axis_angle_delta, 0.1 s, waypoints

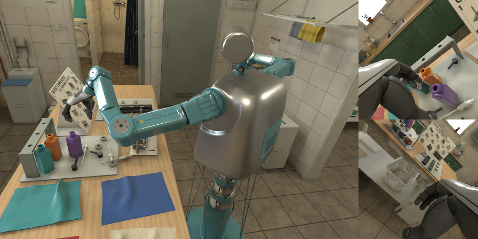R 328 -550 193, 0 0 -100, 61 79 0, 51, tips 15 14 124, 21 80 126, 4 80 125. L 520 500 224, 0 -1 -100, -50 -86 1, 66, tips 16 -5 125, 23 -87 126, 6 -84 125. Base. Camera -350 876 740, 55 -68 -49, -75 -66 8

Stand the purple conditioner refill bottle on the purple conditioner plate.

right position: 0.0 0.0 0.0; rotation: -0.54 0.75 -0.38 0.3; thumb: 0.0 0.1 0.0; index: 0.0 0.0 0.0; middle: 0.0 -0.1 0.0
left position: 1.6 1.6 -1.5; rotation: 0.05 -0.01 1.00 9.0; gripper: 5.8; thumb: 0.0 -0.5 0.0; index: 0.0 0.4 0.0; middle: 0.0 0.5 0.0
base: 0.0 0.0 0.0
